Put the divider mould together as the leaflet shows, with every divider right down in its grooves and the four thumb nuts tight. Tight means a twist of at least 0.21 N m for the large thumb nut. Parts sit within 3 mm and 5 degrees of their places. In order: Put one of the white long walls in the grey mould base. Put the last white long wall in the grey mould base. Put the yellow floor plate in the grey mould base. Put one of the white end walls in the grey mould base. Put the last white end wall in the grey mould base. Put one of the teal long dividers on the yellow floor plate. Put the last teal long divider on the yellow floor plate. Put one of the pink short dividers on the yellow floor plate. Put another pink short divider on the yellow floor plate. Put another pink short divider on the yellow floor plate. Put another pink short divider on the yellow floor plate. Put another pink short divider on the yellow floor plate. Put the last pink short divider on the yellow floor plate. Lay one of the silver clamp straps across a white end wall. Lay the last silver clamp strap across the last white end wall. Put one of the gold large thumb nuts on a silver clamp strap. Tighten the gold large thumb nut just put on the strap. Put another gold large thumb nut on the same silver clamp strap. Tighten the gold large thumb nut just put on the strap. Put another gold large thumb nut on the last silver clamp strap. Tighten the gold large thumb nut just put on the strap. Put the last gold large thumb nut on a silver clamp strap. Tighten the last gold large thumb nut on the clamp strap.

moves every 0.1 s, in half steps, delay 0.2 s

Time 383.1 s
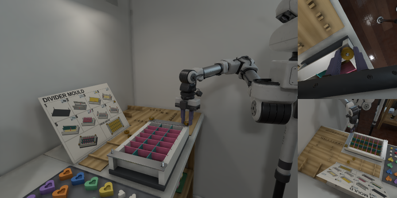C514 R545579440500600500573500432029e627510476

R500498500500512500500
R500498500500510502504
R500498500500506502500
hold
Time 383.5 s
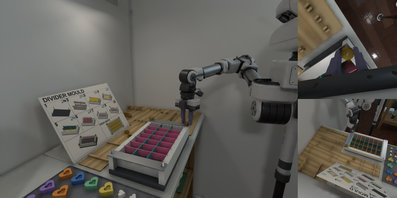C514 R545579440500600500567500425029e627509476

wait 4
R500498500500500500515
R500498500500500500509
hold
hold
hold
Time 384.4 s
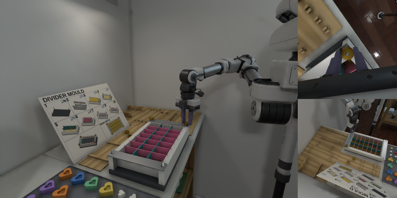C514 R545579440500600500566500425029e628509476

hold
R500502500500490500500e497512505
R500500500500474500500
R500500500500452500500
